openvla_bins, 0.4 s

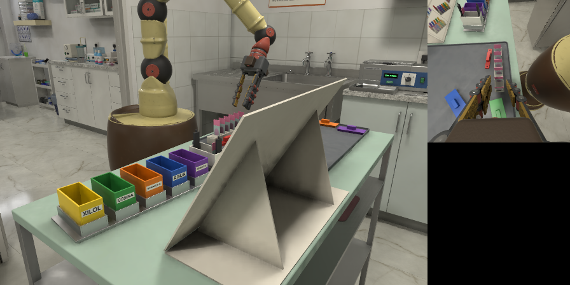R 103 -151 1173, -34 93 -16, -79 -19 58, 38. Base. Camera 1226, 0 -95 -32

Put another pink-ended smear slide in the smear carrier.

127 139 131 128 126 127 73 128 128 128
